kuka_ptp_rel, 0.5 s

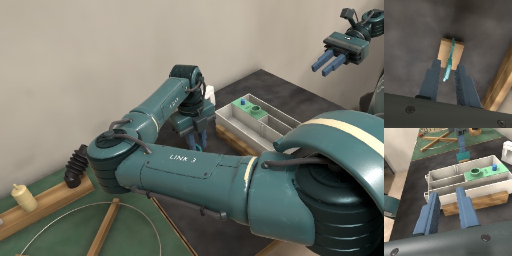R joints 52 68 -60 96 -31 66 -87, 439 -210 180, 0 95 -31, 100 0 0, 25. L joints 83 36 -91 89 -96 85 -124, 505 168 73, 0 0 -100, 5 -100 0, 22. Torso joints 329. Base. Camera -76 436 640, 72 -32 -62, -51 -85 -15

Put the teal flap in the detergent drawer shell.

L: PTP_REL {A1 -0.55, A2 -0.10, A3 -0.23, A4 -0.20, A5 -0.43, A6 -0.56, A7 -0.03}
